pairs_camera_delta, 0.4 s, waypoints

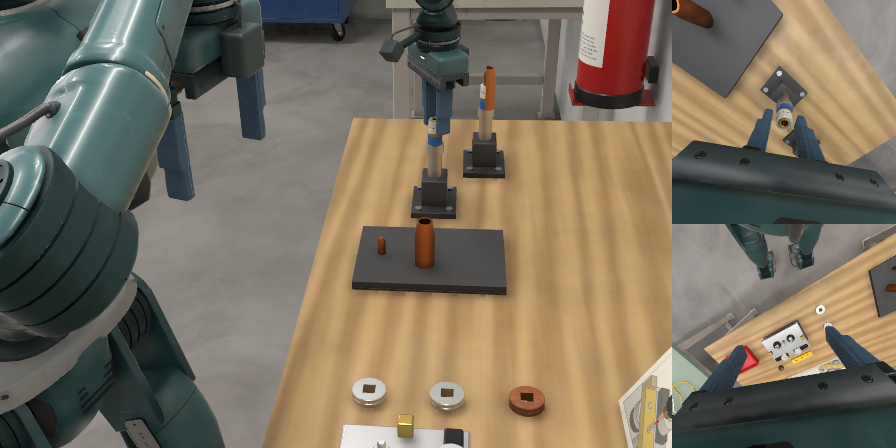R -100 -61 746, 4 86 51, 41 -48 77, 110. L 153 -156 1332, 5 86 51, -36 -46 81, 32. Base. Camera 695, -4 -86 -51

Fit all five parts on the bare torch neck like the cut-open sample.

L: position x=-1 y=-11 z=-7 | base forward=+0 left=+0 turn_left=+0.0
